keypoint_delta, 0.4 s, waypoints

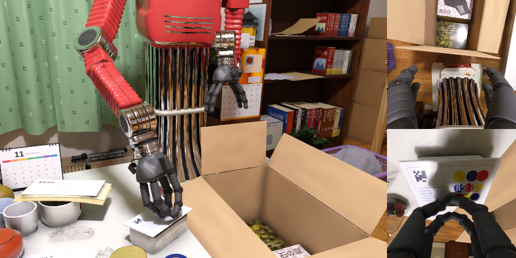R -49 436 673, 34 91 -26, 60 0 80, 0, tips 18 -5 145, 18 4 146, -18 5 146, -18 -5 146. L 130 285 1138, 6 99 -12, -89 0 -46, 126, tips 18 74 147, 18 -74 147, -18 -74 147, -18 74 147. Camera 886, 1 31 95, 100 -3 0

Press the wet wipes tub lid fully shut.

R505512497499501499499501499t500524485i500465474m500464473r500536473 L500500500
